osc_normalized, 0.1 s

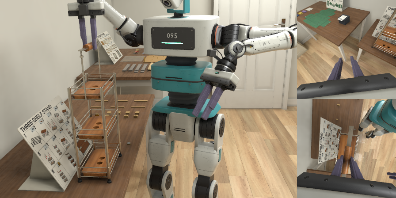R 446 -224 535, -1 0 -100, -33 94 0, 26. L 472 233 321, 57 -29 -77, -46 -89 0, 32. Base. Camera 1500 557 729, -85 -43 -31, -44 90 -4

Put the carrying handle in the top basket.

[-0.004, -0.001, -0.007, -0.007, 0.013, 0.000, 1.00, 0.000, 0.000, 0.000, 0.000, 0.000, 0.000, 0.49, 0.000, 0.000, 0.000]
